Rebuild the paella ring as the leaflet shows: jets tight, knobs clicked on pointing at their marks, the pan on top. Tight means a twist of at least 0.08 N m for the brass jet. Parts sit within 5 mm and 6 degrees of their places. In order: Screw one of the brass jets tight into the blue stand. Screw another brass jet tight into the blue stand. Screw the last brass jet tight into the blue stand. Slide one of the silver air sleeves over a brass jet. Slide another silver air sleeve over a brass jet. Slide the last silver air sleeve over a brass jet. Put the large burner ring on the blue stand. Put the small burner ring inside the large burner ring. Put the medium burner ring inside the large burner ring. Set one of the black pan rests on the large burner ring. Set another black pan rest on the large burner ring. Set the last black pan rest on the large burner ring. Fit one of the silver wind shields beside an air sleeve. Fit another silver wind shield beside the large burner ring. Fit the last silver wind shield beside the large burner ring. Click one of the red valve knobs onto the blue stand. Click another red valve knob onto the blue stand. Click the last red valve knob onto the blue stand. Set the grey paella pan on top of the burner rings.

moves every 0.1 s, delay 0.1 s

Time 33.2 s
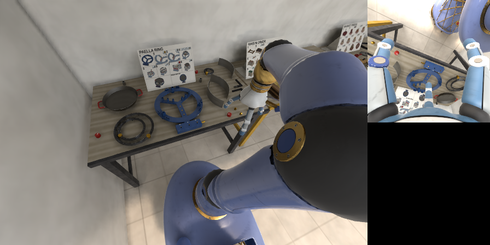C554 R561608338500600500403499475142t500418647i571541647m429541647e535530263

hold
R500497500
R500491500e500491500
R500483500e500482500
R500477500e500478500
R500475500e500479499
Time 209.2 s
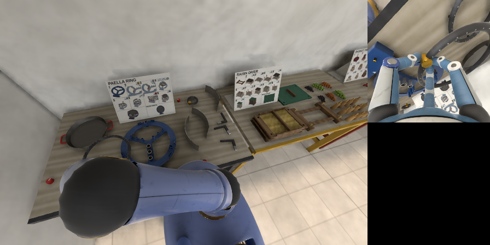C554 R415673302475592529442461572016t500474646i508509647m493507647e474551259

R541495527503515501500
R542499528503515501500
R541504527503514501500
R538509525504513501500
R531512521503510500500
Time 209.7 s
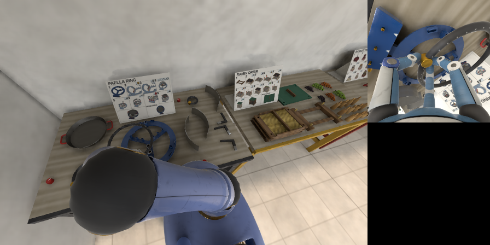C554 R438671317483591537464459584015t500474646i508508647m493507647e479546261

R524513515502508500500i474475474m525478475
R517511510502506500500
R509507505
R504503502502501501500
hold
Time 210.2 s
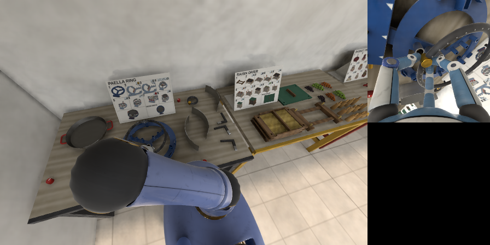C554 R450678325488590541476457587015t500473646i508508647m493507647e475549266

R501499500502500500500i475475475m525479476
hold
hold
R501501500501499501500
R501503500500498501500
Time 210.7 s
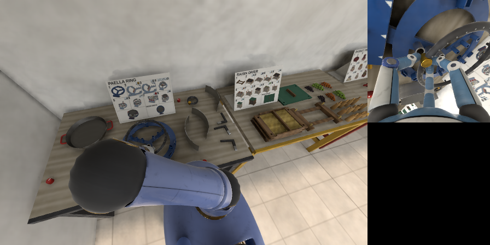C554 R450678325488590541476457587015t500473646i508508647m493507647e475549265

R501504501499498500500
R501504501498499500500
Ri476474475m524479477
hold
hold
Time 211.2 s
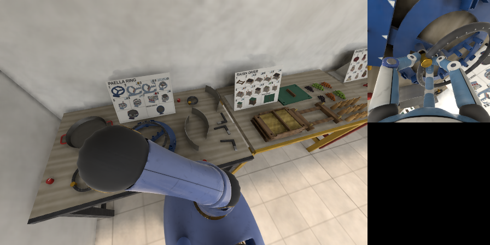C554 R450680325487592538474460588015t500473646i508508647m493507647e475549271

hold
hold
R501501500501500500500
R501504500501501499500
R501505500
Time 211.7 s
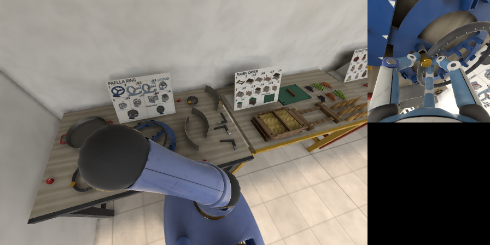C554 R450680326487592537474461588015t500473646i508507647m493506647e475549271

R500504500
R500504500i477474475m523479478
R500504500
R501504500
R501503501500500500500
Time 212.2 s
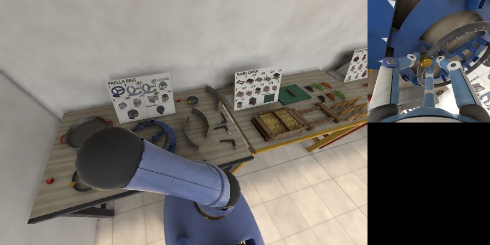C554 R450684326489592537474461588015t500473646i508507647m493506647e472552272

R500501501498500500500
R499499501
R500499501500500500500
Ri477474476m522480479
hold
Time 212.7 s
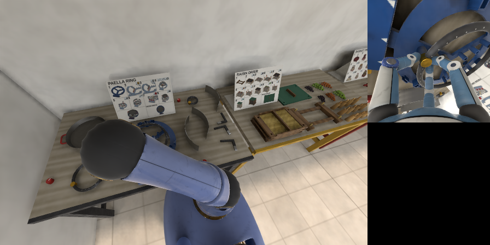C554 R451684326489593535474464590015t500473646i508507647m493506646e472551276

Rt500527488i477475477m522482481
R500501500500500500500t500513495i487489491m511490492
Rt500499500i499500500m500499500
Ri501500500m499500500
Rt500499500i502500500m499501500
